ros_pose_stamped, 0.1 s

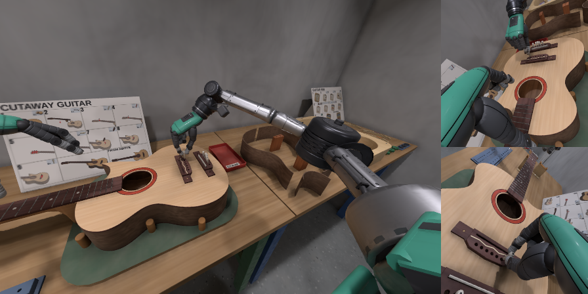R 571 -135 1011, 0 7 -100, 0 100 7, 0, tips 15 38 124, 17 56 125, 7 45 64, -10 42 56, -22 42 51. L 483 154 1102, -6 -27 -96, -53 82 -20, 96, tips 15 12 123, 21 -106 124, 4 -106 125, -13 -107 122, -28 -104 102. Base. Camera 144 -42 1305, 74 -41 -53, -45 -89 6
right_pose: {position: {x: 0.5713, y: -0.1349, z: 1.0115}, orientation: {x: 0.002, y: 0.999, z: 0.035, w: 0.000}}
right_gripper: {position: 0.0000}
right_thumb: {thumb_x: 0.0146, thumb_y: 0.0375, thumb_z: 0.1240}
right_index: {index_x: 0.0168, index_y: 0.0559, index_z: 0.1253}
right_middle: {middle_x: 0.0066, middle_y: 0.0448, middle_z: 0.0637}
right_ring: {ring_x: -0.0104, ring_y: 0.0419, ring_z: 0.0560}
right_little: {little_x: -0.0219, little_y: 0.0417, little_z: 0.0509}
left_pose: {position: {x: 0.4828, y: 0.1543, z: 1.1017}, orientation: {x: 0.270, y: -0.952, z: 0.125, w: 0.067}}
left_gripper: {position: 0.0960}
left_thumb: {thumb_x: 0.0150, thumb_y: 0.0120, thumb_z: 0.1231}
left_index: {index_x: 0.0211, index_y: -0.1057, index_z: 0.1242}
left_middle: {middle_x: 0.0040, middle_y: -0.1062, middle_z: 0.1253}
left_ring: {ring_x: -0.0125, ring_y: -0.1069, ring_z: 0.1215}
left_little: {little_x: -0.0281, little_y: -0.1044, little_z: 0.1022}
base: {forward: 0.0000, left: 0.0000, turn_left: 0.000}

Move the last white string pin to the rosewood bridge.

right_pose: {position: {x: 0.5667, y: -0.1482, z: 1.0185}, orientation: {x: 0.002, y: 0.999, z: 0.035, w: 0.000}}
right_gripper: {position: 0.0003}
right_thumb: {thumb_x: 0.0176, thumb_y: 0.0475, thumb_z: 0.1210}
right_index: {index_x: 0.0181, index_y: 0.0465, index_z: 0.1219}
right_middle: {middle_x: 0.0066, middle_y: 0.0447, middle_z: 0.0635}
right_ring: {ring_x: -0.0104, ring_y: 0.0429, ring_z: 0.0560}
right_little: {little_x: -0.0215, little_y: 0.0417, little_z: 0.0507}
left_pose: {position: {x: 0.4827, y: 0.1542, z: 1.1016}, orientation: {x: 0.270, y: -0.952, z: 0.125, w: 0.066}}
